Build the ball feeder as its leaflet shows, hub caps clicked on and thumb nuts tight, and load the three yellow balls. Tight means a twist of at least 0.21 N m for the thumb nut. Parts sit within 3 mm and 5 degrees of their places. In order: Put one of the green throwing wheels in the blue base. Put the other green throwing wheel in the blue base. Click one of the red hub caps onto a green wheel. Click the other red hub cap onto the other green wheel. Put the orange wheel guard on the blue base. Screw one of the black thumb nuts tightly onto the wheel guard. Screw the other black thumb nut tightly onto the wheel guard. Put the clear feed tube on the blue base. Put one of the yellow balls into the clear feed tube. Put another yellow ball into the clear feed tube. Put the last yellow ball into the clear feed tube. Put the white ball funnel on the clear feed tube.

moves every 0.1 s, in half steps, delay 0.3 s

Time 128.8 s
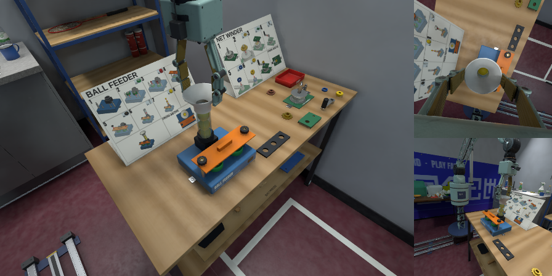C544 R487589388500600498578499437107e432428316

hold
hold
R500502500500500500517
hold
hold
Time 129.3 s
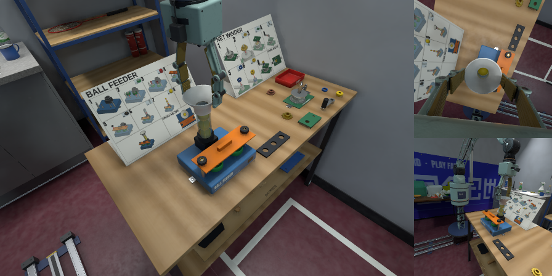C544 R487590388500600498578499437107e432429316

hold
hold
hold
R500488500
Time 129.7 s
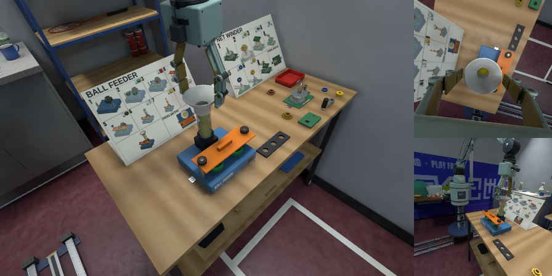C544 R487590388500600498578499437125e432429316

R500466500
R499436499
R500408500
R501400501
R501412501
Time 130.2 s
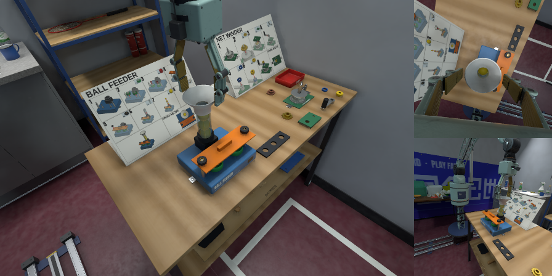C544 R487585388500600498578499437125e430425313

R501440501
R500466503
R500486503
hold
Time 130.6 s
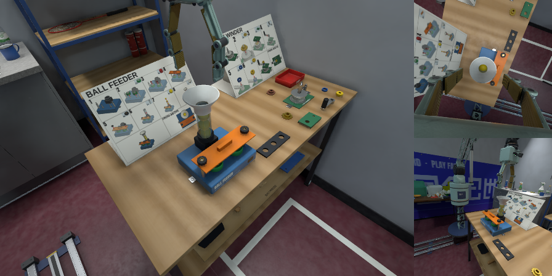C544 R487566388501600499578499437125e425418307

hold
R500500500
hold
hold
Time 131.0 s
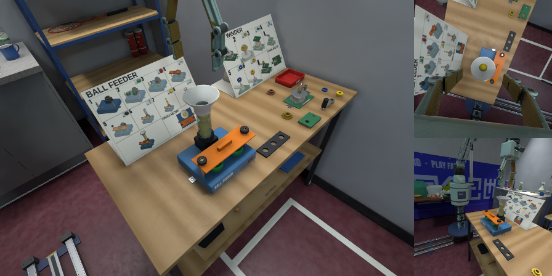C544 R487563388500600498578499437125e425417307

hold
hold
hold
hold
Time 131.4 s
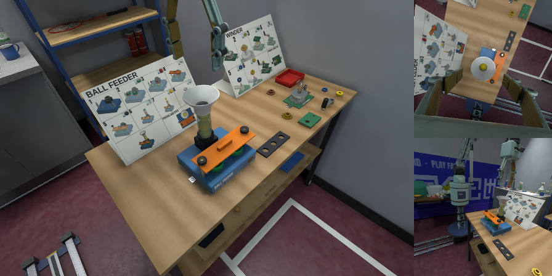C544 R487563388500600498578499437125e425417307

hold
hold
hold
hold
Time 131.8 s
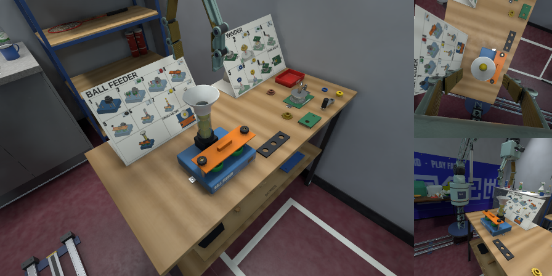C544 R487563388500600498578499437125e425417307

done
